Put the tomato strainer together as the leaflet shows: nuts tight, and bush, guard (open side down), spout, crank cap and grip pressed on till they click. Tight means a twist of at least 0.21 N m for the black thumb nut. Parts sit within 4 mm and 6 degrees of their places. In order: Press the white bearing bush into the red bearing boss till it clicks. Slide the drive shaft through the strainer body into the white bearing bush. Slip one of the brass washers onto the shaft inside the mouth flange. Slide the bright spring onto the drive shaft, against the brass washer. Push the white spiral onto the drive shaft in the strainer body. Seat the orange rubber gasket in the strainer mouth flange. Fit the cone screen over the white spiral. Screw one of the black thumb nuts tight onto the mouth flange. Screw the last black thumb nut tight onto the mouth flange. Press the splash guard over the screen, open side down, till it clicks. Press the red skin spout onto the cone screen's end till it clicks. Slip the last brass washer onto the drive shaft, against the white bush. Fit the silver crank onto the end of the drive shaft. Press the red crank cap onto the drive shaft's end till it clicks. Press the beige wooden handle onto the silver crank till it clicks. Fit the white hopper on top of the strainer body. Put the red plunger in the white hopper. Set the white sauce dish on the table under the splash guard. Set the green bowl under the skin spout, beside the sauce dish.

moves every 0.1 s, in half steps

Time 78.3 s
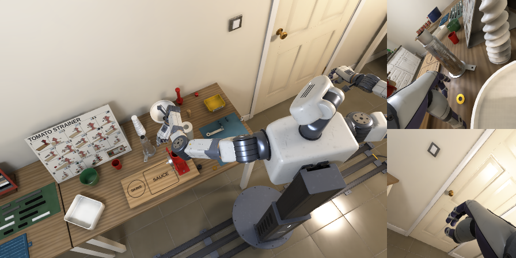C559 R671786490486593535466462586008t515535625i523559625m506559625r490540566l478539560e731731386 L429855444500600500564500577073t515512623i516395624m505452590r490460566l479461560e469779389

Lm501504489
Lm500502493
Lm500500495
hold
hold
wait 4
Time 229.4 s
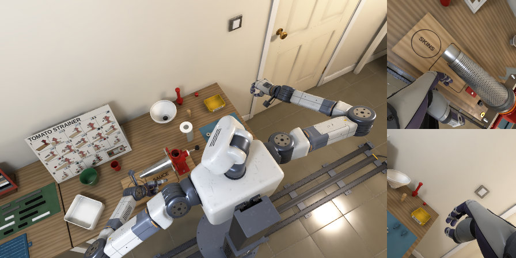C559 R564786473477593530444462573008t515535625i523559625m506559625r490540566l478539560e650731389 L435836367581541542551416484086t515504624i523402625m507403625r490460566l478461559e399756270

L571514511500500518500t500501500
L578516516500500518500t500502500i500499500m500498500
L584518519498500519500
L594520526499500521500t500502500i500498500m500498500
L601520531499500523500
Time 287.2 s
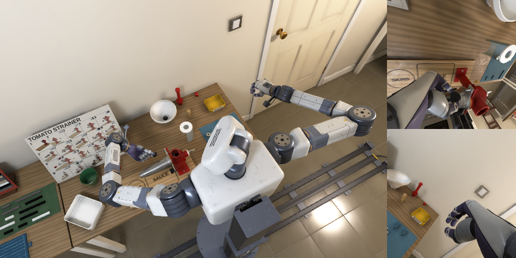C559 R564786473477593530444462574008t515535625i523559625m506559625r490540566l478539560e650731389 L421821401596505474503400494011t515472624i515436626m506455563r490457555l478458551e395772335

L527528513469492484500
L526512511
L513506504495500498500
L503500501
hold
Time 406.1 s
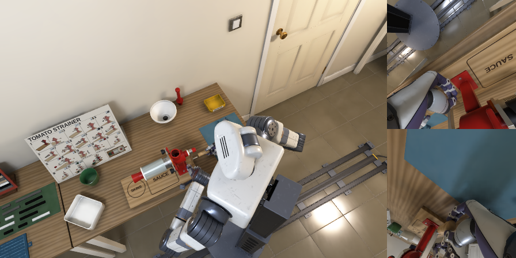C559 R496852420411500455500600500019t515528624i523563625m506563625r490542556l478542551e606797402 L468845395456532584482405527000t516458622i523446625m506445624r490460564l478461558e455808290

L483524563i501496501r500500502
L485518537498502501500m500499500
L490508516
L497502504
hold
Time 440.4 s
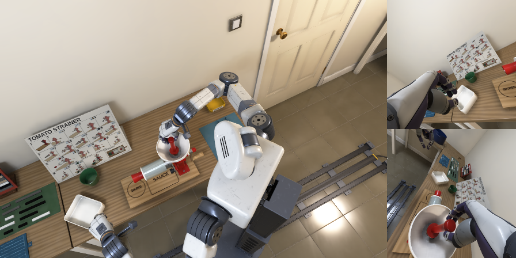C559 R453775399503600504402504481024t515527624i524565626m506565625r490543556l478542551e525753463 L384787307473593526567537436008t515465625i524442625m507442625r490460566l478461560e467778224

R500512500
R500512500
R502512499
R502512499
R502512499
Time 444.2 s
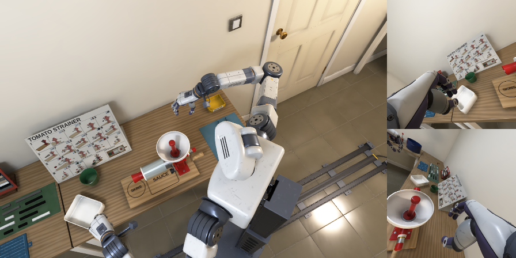C559 R470766433483598495401483501050t515514624i523580626m506580625r490540566l479539560e576743467 L384787307473593526567538436008t515465625i524442625m507442625r490460566l478461560e467778224

R513518529521518501500
R509508513
hold
hold
R497500499
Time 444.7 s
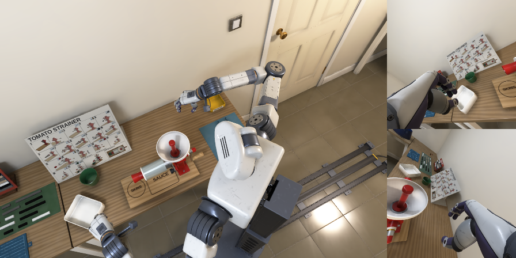C559 R472768438483598506402483507050t515514624i523580626m506580625r490540566l479539560e579742466 L384787307473593526567537436008t515465625i524442625m507442625r490460566l478461560e467778224

hold
hold
B501502500
B505508500
B511517500
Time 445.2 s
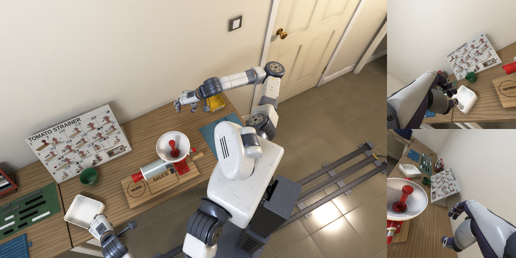C559 R471768437483598505402482507050t515514624i523580626m506580625r490540566l479539560e577742466 L383786307473593526567538436008t515465625i524442625m507442625r490460566l478461560e466778223

B517527500
B522536501
B526543501
B530549501
B533553500
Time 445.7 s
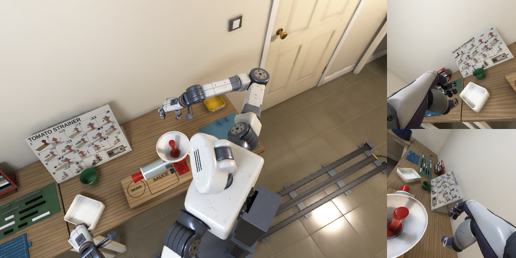C559 R450768426483598505402483507050t515514624i523580626m506580625r490540566l479539560e556742455 L362787296473593526567537436008t515465625i524442625m507442625r490460566l478461560e445778213

B535556500
B537558500
B536557501
B535557501
B533553501
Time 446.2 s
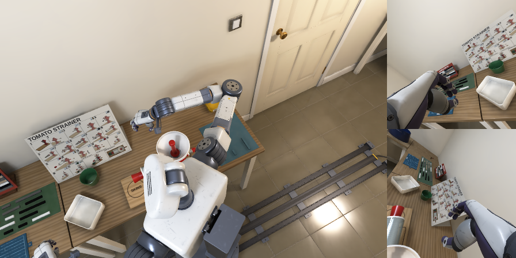C559 R417769410483598505402483506050t515514624i523580626m506580625r490540566l479539560e524742440 L329787280473593526567537436008t515465625i524442625m507442625r490460566l478461560e413778197

B531548500
B527543500
B522536500
B517528501
B512519501
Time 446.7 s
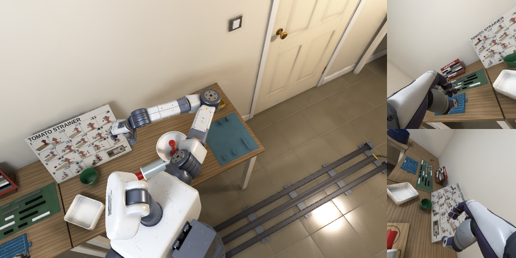C559 R393769399483598506402483506050t515514624i523580626m506580625r490540566l479539560e501742428 L306787268473593526567537436008t515465625i524442625m507442625r490460566l478461560e391778185

B507510500
hold
hold
hold
hold
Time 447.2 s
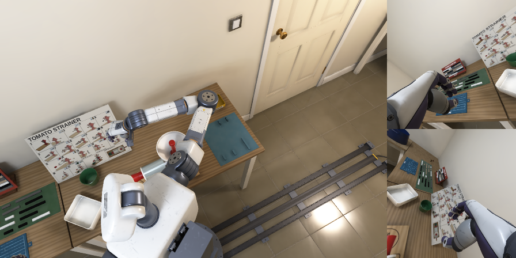C559 R392768398483598505402482506050t515514624i523580626m506580625r490540566l479539560e498742427 L305786268473593526567537436008t515465625i524442625m507442625r490460566l478461560e388778184

hold
hold
hold
hold
hold
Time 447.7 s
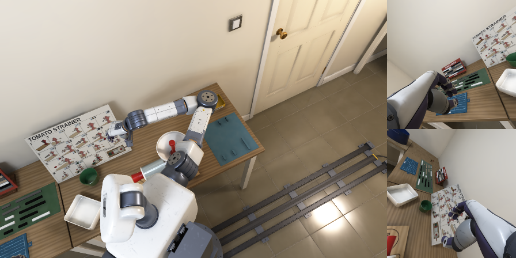C559 R391768398483598505402483506050t515514624i523580626m506580625r490540566l479539560e498742427 L304787267473593526567537436008t515465625i524442625m507442625r490460566l478461560e388778184

hold
L500502500500502500500t500501500i500499500m500499500
L500508504503518501500t500502500i500498500m500498500
L500516513505534502500t500505500i500495500m500495500
L504536534508542503500t500513500i500487500m500487500
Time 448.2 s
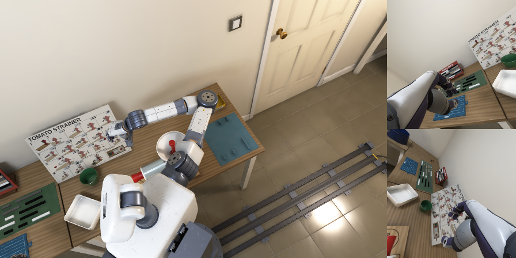C559 R391768398483598505402483506050t515514624i523580626m506580625r490540566l479539560e498742427 L305788269476592530560539430012t515467625i524439625m507439625r490460566l478461560e387777183

L508558554508544503500t500505500i500495500m500495500
L513580574506544503500t500513500i500487500m500487500e470530533
L518596587506548503500t500504500i500497500m500497500e467548553
L522608595504552503500t500515500i500486500m500486500e462562574
L524608594501556502500t500503500i500497500m500497500e457562587
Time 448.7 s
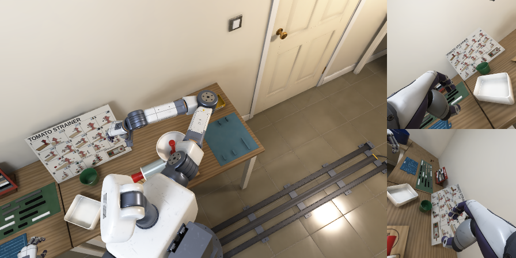C559 R391768398483598506402483506050t515514624i523580626m506580625r490540566l479539560e498742427 L309808287488590542527544414041t515481625i524425626m507425625r490460566l478461560e380784193

L521604593503560501500t500513500i500487500m500487500e452564603
L516600593505562502500t500503500i500497500m500497500
L515596587508560503500t500514500i500487500m500487500
L516592579510554502500t500521499i500483500m499479500
L514582558507540501500t500521498i500483500m499479500
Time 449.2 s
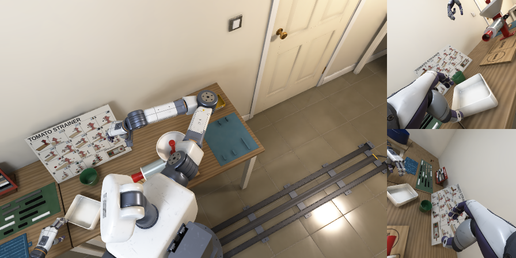C559 R391768398483598506402483506050t515514624i523580626m506580625r490540566l479539560e498742427 L314832309510588547483548414078t515500625i524407626m507406626r490460566l478461560e368797220

L510568537504524500500
L506542515501512502500i500495498
L502518504500504500500
hold
hold
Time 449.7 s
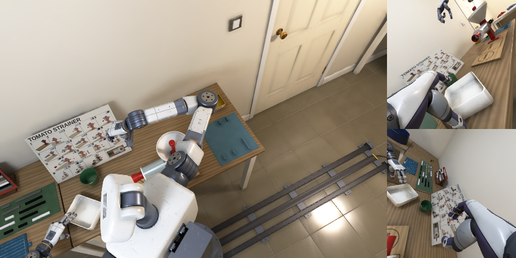C559 R391768398483598505402483506050t515514624i523580626m506580625r490540566l479539560e498742427 L316842314516586548473550418096t515512623i524399626m506394626r490460566l478461560e365799230

hold
L500500500
hold
Li500495499r500500501
Li499495499r500502511l501501504
Li498497499m499500500r498488541l501500525
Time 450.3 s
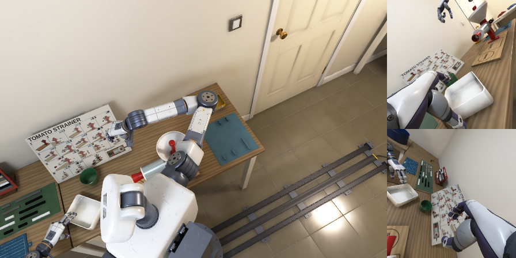C559 R391768398483598505402483506050t515514624i523580626m506580625r490540566l479539560e498742427 L316842314516587547473550418096t515512623i523394624m506394626r490462574l479462563e365799230

Li498499500m498500500r497459553l497476545
Li498500500r497435539l492441539
Lr500453515l492438515
Lr501477500l496461496
Lr500489498l500486494
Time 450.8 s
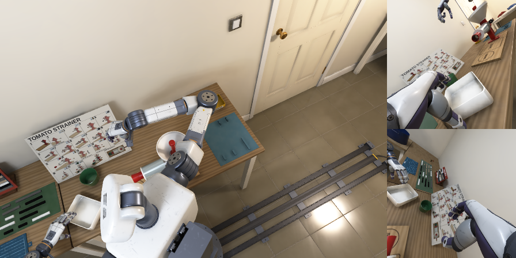C559 R391768398483598505402483506050t515514624i523580626m506580625r490540566l479539560e498742427 L316842314516587547473550418096t515512623i521395624m504394626r488401623l472400605e365799230

L500502500t500495501i500505501m500506499r500502499l501505502
L501518502t500488501i500512501m500512499r500510499l501510504
L502536504t500485501i500514501m500512500l500511504
L500548504t500487500i500511499m500513500r500511500l500513501
L499548507t500488500i500511500m500513501r500512500l499509500
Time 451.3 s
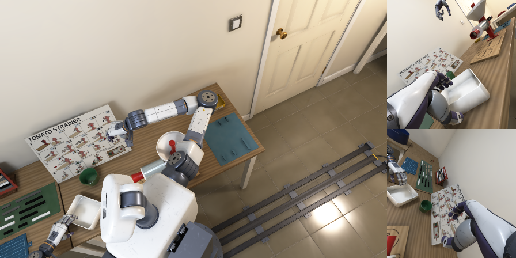C559 R391768398483598505402483506050t515514624i523580626m506580625r490540566l479539560e498742427 L316849314516587548473550418070t515495624i521411625m504410625r488412622l473418610e366800233

L500546509500498500500t500487500i500511500m500512500r500512500
L503540510t500494500i500507500r500504500l499498499
L502530508t500492500i500504500m500501500r500503500l500499500
L501522506t500498500i500504500m500504500r500503500l500501500
L502514504t500497500m500505500
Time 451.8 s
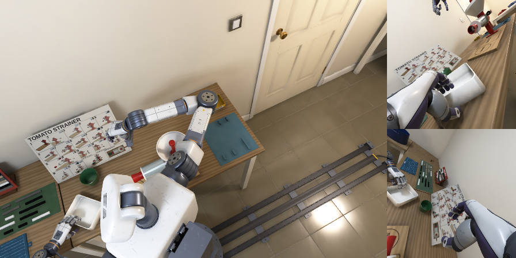C559 R391768398483598505402483506050t515514624i523580626m506580625r490540566l479539560e498742427 L316857316516586548474550418048t515484624i521422625m504421625r488422622l472420609e365801238

Lt501491499i500505499m500504499
Lt500499500i500501500m500501500
L500500500t501490499i500506500m500503500
Lt500498500i500504500m500504500r500505500l500505500
Lt500497500i500505500m500505500
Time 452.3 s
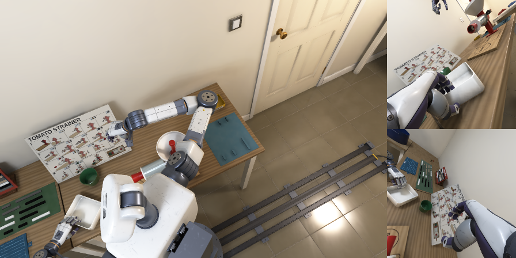C559 R391768398483598505402483506050t515514624i523580626m506580625r490540566l479539560e498742427 L316857316515587548474550418033t516476624i521429625m504427625r488425622l472424609e366801239

Lt499498500i500504500m500505500r500505500l500505500
Li500504500m500504500r500505500l500505500
Lt500498500i500504500m500505500r500505500l500505500
Lt500498500i500504500m500504500r500505500l500505500
Lt500497500i500504500m500504500r500505500l501505500
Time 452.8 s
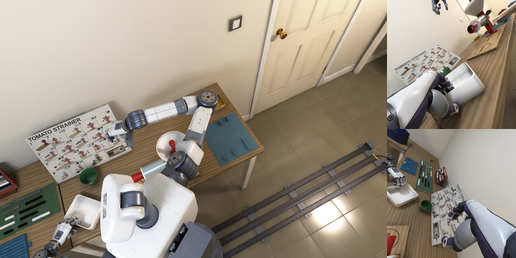C559 R391768398483598505402483506050t515514624i523580626m506580625r490540566l479539560e498742427 L316857316516587548474550418024t515474624i521435625m504434625r488433622l472431609e366801239

Li500504500m500505500r500505500l501506500
Lt500502500i500504500r500505500l500505500
Li500504500m500505500r500505500l500505500
Li500505500m500505500r500505500l500505500
Li500505500m500505500r500505500l500506500
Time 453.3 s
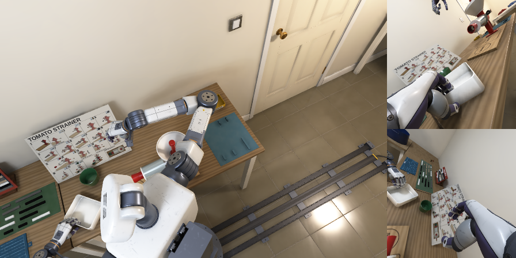C559 R391768398483598505402483506050t515514624i523580626m506580625r490540566l479539560e498742427 L316857317516587548474550418018t515475624i521441625m504441625r488441622l472439610e366801239

Li500505500m500505500r500505500l500500499
Li500505500m500505500r500505500l500499500
Li500505500m500505500r500505500
Lt500499500m500503500r500504500
Lt501488498i500505498m500502499r500502499l500502500
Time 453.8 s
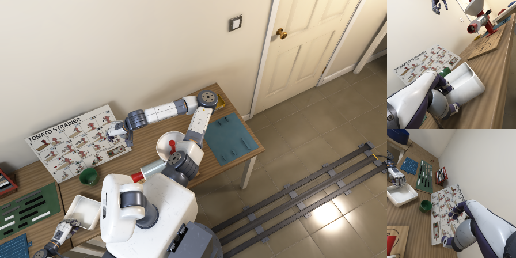C559 R391768398483598505402483506050t515514624i523580626m506580625r490540566l479539560e498742427 L316857317516587548474550418012t515474624i521447626m504448625r488448622l472438610e365801239

Lt502477494i499510495m500503497r500504498
Lt503472490i499513493m500505496r500504498l501503499
Lt502478491l501503499
Lt502478491i499513494m501506498r501504498
Li499514495m501507498r501505498l500501500
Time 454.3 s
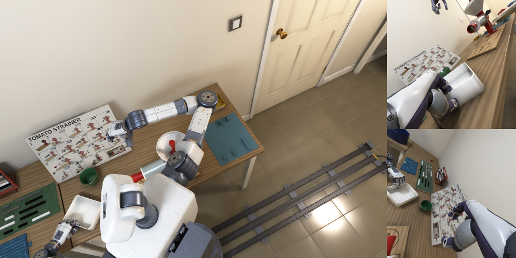C559 R391768398483598505402483506050t515514624i523580626m506580625r490540566l479539560e498742427 L316857316515587547473550417000t515464622i518450624m504450624r487449621l473442609e365801239

Li500515494
Lt503477491i500516493
Li496514494r501503499l500501500
L503496501
L502476499500492500500
